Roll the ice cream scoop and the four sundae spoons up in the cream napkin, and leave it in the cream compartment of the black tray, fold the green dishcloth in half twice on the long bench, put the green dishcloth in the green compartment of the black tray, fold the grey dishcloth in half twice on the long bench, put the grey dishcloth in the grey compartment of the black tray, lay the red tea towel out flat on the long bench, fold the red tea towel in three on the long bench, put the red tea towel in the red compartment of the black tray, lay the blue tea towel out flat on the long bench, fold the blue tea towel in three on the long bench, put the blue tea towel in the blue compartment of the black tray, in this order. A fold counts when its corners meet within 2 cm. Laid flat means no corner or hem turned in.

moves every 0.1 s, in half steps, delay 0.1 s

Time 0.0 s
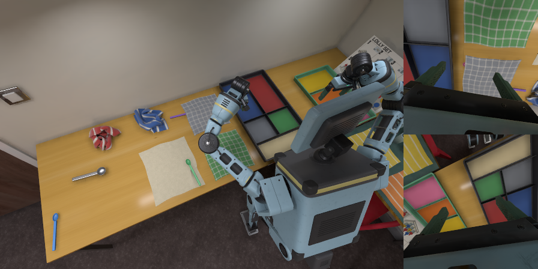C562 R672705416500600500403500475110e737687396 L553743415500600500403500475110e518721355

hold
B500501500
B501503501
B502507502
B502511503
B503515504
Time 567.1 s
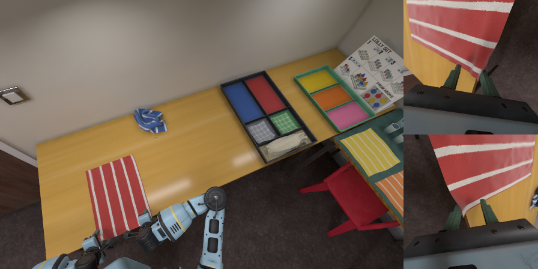C562 R444775281477583550466445576044e524724291 L392776258477583551534556424044e331725207

R500500500
R500500500500500500495 L500500500500500500494
hold
hold
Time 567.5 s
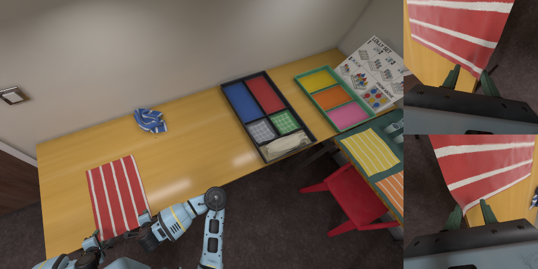C562 R444775281477583550466445576042e524724291 L392775258477583551534556424042e331725207

hold
hold
hold
L502498501
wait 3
R501502498500500500494 L501502498500500500494
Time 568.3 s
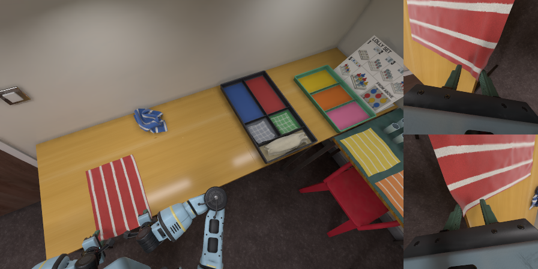C562 R444775281477583550466445576042e524724291 L392775258477583551534556424041e331724207

R503502499
R503502499502500501493 L503502497499500502494
R501500498 L503502497499500502492
R501502496500502500494 L503502499500500500494
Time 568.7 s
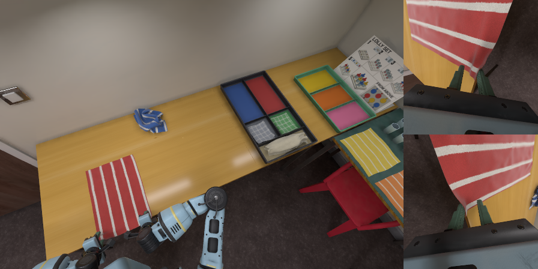C562 R445776281477583551466444575030e524724291 L392776257477583551534556424027e331725208

R502502494 L501502498500500500492
R504504495500500500494 L500504496500500500494
R503504497 L502504494500500500492
R503504497500500500494 L502502494
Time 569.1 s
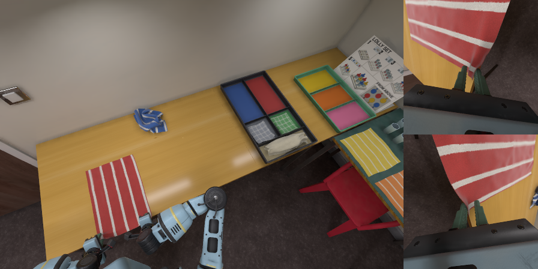C562 R445776280477583551466444576018e524724291 L393776257477583551534556424012e331725208

R501504496 L501502496500500500496
R501504496500500500496 L500504496
R504504495 L500506494500500500497
R504504495500500500497 L500506494
